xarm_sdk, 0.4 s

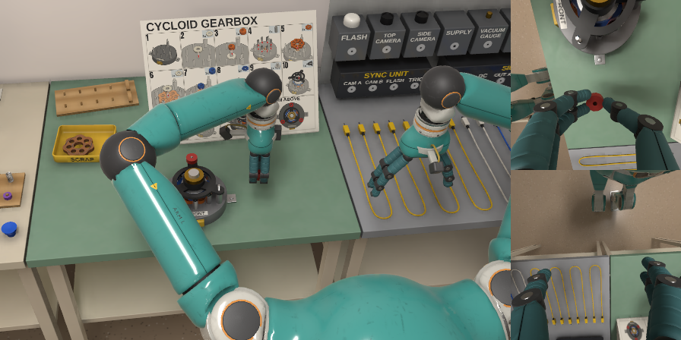R 346 -136 205, 0 0 -100, 0 100 0, 126, tips 0 -75 146, 12 74 147, -12 74 147. L 504 137 101, 1 0 -100, 99 -13 1, 15, tips 0 18 144, 12 -15 146, -12 -15 146. Base. Camera -420 301 1081, 68 -12 -72, -13 -99 4
right.set_servo_cartesian([346.4, -135.9, 205.3, 180.0, 0.0, 180.0])
right.set_gripper_position(850)
right.move_thumb(0.0, -74.9, 145.6)
right.move_index(11.5, 73.6, 146.7)
right.move_middle(-11.5, 73.6, 146.7)
left.set_servo_cartesian([504.1, 136.8, 100.7, 179.6, 0.0, 82.7])
left.set_gripper_position(104)
left.move_thumb(0.0, 17.6, 144.5)
left.move_index(11.5, -14.6, 145.8)
left.move_middle(-11.5, -15.2, 146.4)
base.move(0.0, 0.0, 0.0)

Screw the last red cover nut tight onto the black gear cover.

right.set_servo_cartesian([346.1, -135.9, 205.4, 180.0, 0.0, 180.0])
left.set_servo_cartesian([496.3, 173.8, 122.8, 179.9, 0.3, 132.0])
left.set_gripper_position(1)
left.move_thumb(0.0, -6.4, 132.4)
left.move_index(11.5, 3.4, 137.8)
left.move_middle(-11.5, 5.8, 137.4)
base.move(-0.1, 0.0, 0.0)
